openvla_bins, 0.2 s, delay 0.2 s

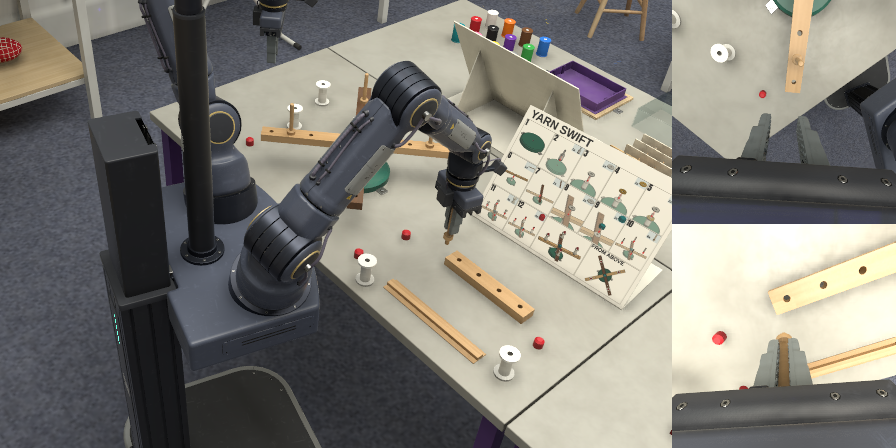R 253 5 1735, -6 75 66, 43 61 -66, 9. L -151 -403 1880, -7 75 66, -6 66 -75, 28. Base. Camera 1260, 7 -75 -66

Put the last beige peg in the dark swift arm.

102 104 139 128 128 128 1 128 128 128 128 128 128 65 128 128 128
